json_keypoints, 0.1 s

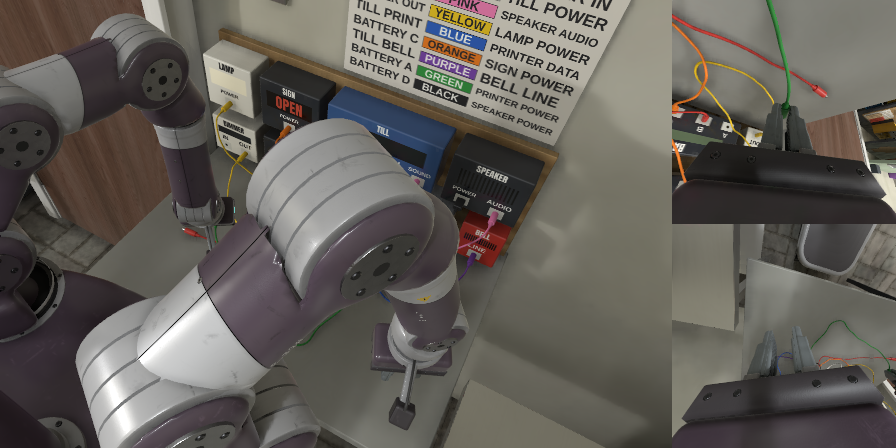R 270 -282 207, 13 6 -99, -43 90 0, 24. L 436 185 79, 45 30 -84, -55 83 0, 11. Base. Camera -50 -307 896, 57 26 -78, 48 -88 6
{"right": {"points": [254.9, -288.9, 325.3, 279.6, -301.4, 206.5, 260.8, -261.6, 206.6]}, "left": {"points": [381.9, 148.7, 180.1, 427.4, 198.1, 79.4, 444.4, 172.4, 79.3]}, "base": [0.0, 0.0, 0.000]}

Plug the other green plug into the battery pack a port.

{"right": {"points": [255.1, -288.8, 325.2, 279.7, -301.5, 206.4, 260.9, -261.7, 206.4]}, "left": {"points": [410.4, 159.5, 167.8, 470.1, 189.3, 67.5, 476.2, 170.2, 67.5]}, "base": [-0.1, 0.0, 0.000]}
